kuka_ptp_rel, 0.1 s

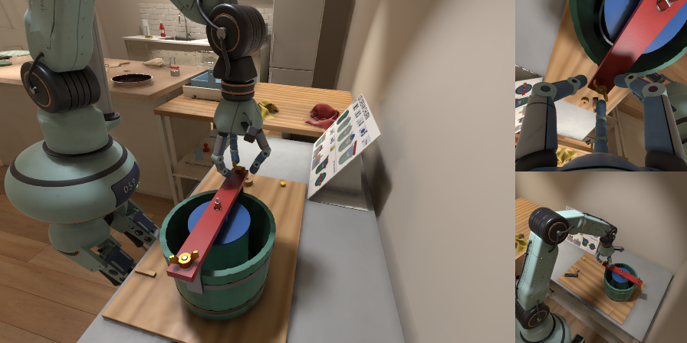R joints 20 18 103 3 53 168, 440 -156 1018, 0 0 -100, -99 16 0, 46, tips 0 -32 147, 27 15 147, -26 15 146. Torso joints 280. Base. Camera 496 -586 1295, -3 83 -56, 100 6 4

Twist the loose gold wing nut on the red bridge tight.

PTP_REL {A1 0.09, A2 -0.09, A3 -0.14, A4 -0.01, A5 0.28, A6 -12.00}
GRIP(45.0)
SET_thumb({thumb_x 0.0, thumb_y 1.0, thumb_z -0.1})
